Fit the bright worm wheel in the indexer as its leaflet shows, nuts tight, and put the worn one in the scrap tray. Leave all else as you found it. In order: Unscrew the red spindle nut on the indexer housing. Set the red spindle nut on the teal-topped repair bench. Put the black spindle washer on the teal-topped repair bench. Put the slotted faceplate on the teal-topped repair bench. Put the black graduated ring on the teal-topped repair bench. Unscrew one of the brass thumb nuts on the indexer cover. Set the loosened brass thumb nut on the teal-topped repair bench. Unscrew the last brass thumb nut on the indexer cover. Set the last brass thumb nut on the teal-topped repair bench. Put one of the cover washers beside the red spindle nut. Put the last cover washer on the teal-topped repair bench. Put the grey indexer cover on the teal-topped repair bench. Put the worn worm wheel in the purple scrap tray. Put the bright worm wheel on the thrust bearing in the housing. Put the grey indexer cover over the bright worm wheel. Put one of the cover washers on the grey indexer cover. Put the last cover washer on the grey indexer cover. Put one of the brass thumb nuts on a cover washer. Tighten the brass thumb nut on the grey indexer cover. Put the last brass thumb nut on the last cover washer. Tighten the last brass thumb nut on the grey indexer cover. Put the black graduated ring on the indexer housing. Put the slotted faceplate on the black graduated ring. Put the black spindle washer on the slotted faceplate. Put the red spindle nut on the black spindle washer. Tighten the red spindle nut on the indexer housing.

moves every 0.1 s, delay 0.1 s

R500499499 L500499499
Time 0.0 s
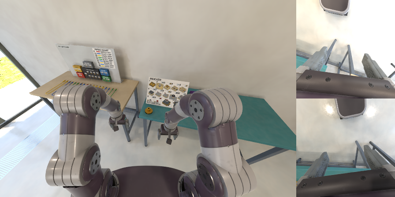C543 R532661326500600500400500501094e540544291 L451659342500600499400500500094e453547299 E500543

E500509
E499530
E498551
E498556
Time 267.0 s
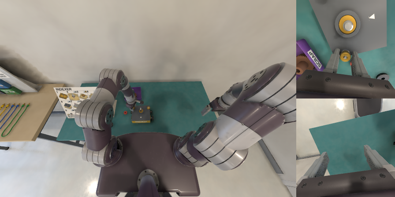C557 R598642314500600500400500500094e563536279 L466697352500600500457500410033e462576325 E500557

L500499499500441500500
L500499499500441499500
L500499499500441499500
L499499499500444500489
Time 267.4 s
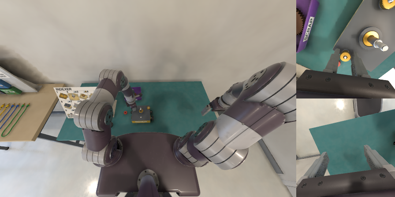C557 R598642314500600500400500500094e563536279 L466697352501600500553500415033e462576324 E500557

L499500499500465500500
L499499499500491500500
L500500498500523500500
L500500498500548500500
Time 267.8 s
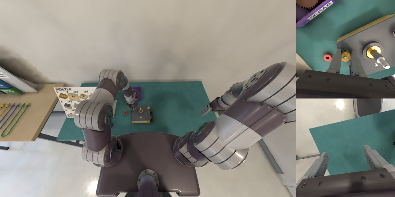C557 R598642314500600500400500500094e563536279 L466697352500600500579500439025e462576324 E500557

L500500498500558500500
L499500498500560500500
L499500498500560500500
L499500498500560500500
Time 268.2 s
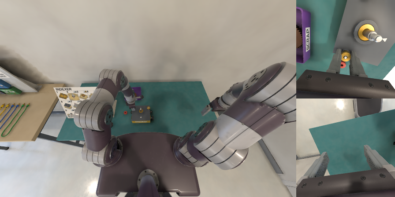C557 R598642314500600500400500500094e563536279 L466697352501600500507500400025e462576324 E500557

L499500499500560500500
L500500499501559500500
L500500499501559500500
L499500499500560501500
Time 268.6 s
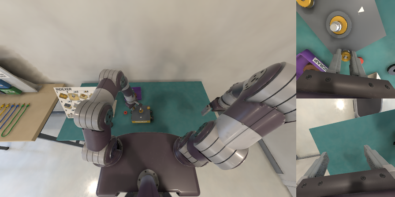C557 R598642314500600500400500500094e563536279 L466697352501600500426500432025e462576324 E500557

L499499499500560501500
L499499499500560500500
L500499499500560500500
L500499499500560501500
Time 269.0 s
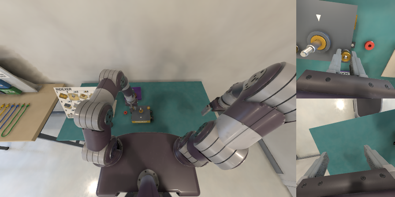C557 R598642314500600500400500500094e563536279 L466697352500600499401500516025e462576324 E500557

L500499499500559501500
L500499499500559500500
L500499499500560500500
L500500499501560500500
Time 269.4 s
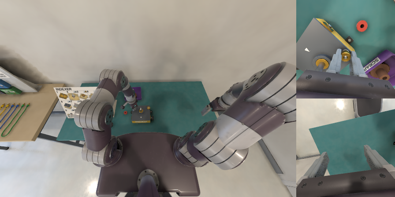C557 R598642314500600500400500500094e563536279 L466697352500600499450501587025e463576324 E500557

L500500499501560500500
L500499499500559500500
L500499499500559501500
L500499499501560501500
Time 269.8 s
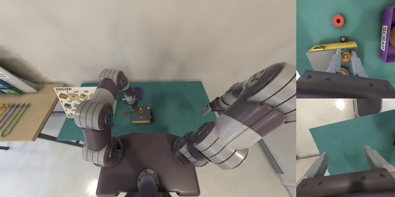C557 R598642314500600500400500500094e563536279 L466697352500600500526500597025e463576324 E500557

L500499499500560500500
L500499498500555500500
L500499498500534500500
L500499498500513500500
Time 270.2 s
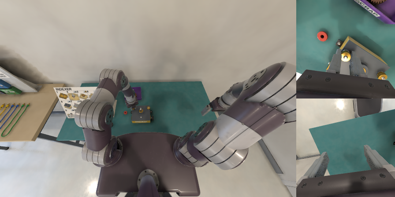C557 R598642314500600500400500500094e563536279 L466697352500600501593500536025e463576324 E500557

hold
hold
L500499498500499500508
hold
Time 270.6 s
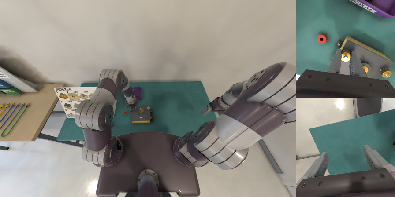C557 R598642314500600500400500500094e563536278 L466697352500600500595500531025e463576324 E500557

hold
hold
L499500500500496500500
L499500500500475500500
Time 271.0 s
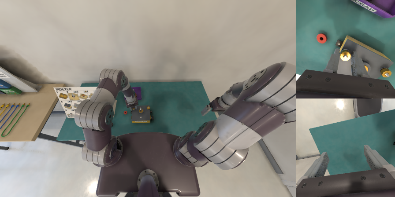C557 R598642314500600500400500500094e563536279 L466697352500600500595500532033e463576324 E500557

L499499499500453499500
L499499499500442499500
L499499499500440500500
L499499499500440500500
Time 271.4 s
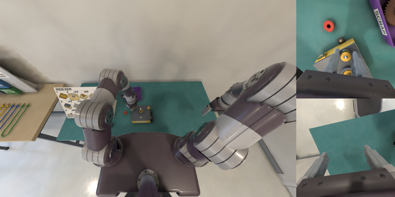C557 R598642314500600500400500500094e563536279 L466697352500600500552500585033e463576324 E500557

L500499499500441500500
L500500499500441500500
L499500499500440500500
L499499499500440499500
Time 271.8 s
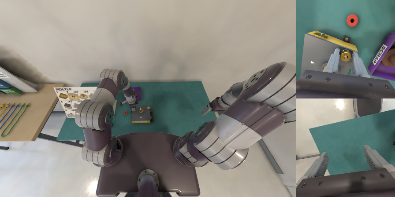C557 R598642314500600500400500500094e563536279 L466698352499600500467500594033e463576325 E500557

L500499499500440499500
L500499498500441500500
L499499499500441500500
L499499499500440499500
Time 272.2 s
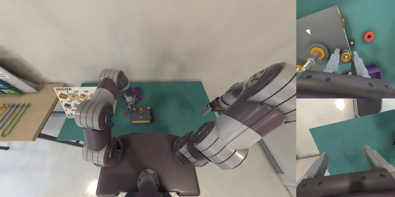C557 R598642314500600500400500500094e563536279 L466697352499600499405500533033e463576325 E500557

L500499499500440499500
L500499499500441500500
L499500499500441500500
L499499499500441499500
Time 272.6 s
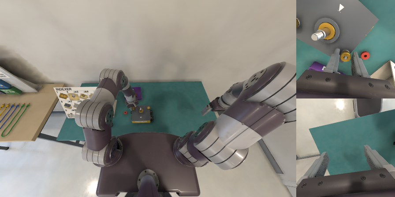C557 R598642314500600500400500500094e563536279 L466697352500600499410500456033e463576325 E500557

L500499499501441499500
Re500499500 L500499500500441500500e500501497
L499499499500441500500
L499499499500440500500
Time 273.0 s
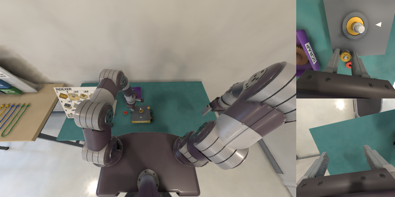C557 R598642314500600500400500500094e563536279 L466697352500600500489500401033e463576324 E500557

L500499499500440499500
L500500499500440499500
L499500499500444500490
L499499499500465500500
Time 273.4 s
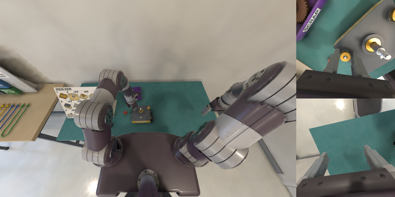C557 R598642314500600500400500500094e563536279 L466697352501600500570499429032e462576324 E500557

hold
hold
L500499498500505500500
L500499498500525501500
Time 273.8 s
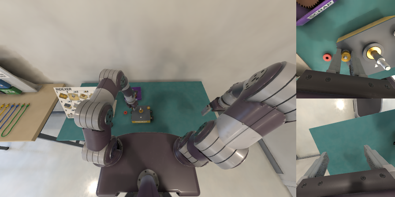C557 R598642314500600500400500500094e563536279 L466697352501600500583500444025e462576324 E500557

L500499498500547501500
L500499498500558500500
L500499498500560500500
L500499498500560500500
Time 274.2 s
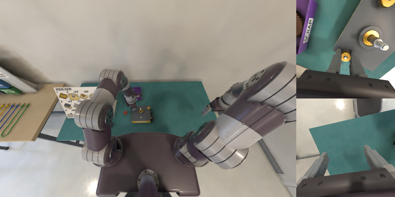C557 R598642314500600500400500500094e563536279 L466697352500600500529500404025e463576324 E500557

L499499498500560500500
L499499498500560500500
L499499499500560500500
L500499499500560500500
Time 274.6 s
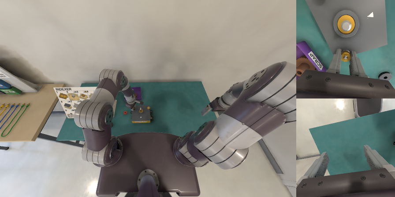C557 R598642314500600500400500500094e563536279 L466698352500600500443500418025e462576324 E500557

L500499499500559500500
L500499499500560501500
L499499499500560501500
L500499499500559500500
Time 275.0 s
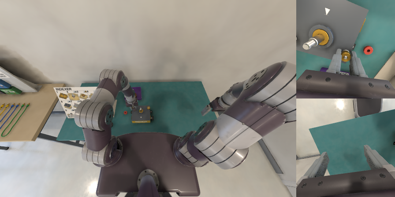C557 R598642314500600500400500500094e563536279 L466698352500600499400500494025e463576324 E500557

L500499499500559500500
L500499499500560500500
L500499499500560500500
L500499499500560501500
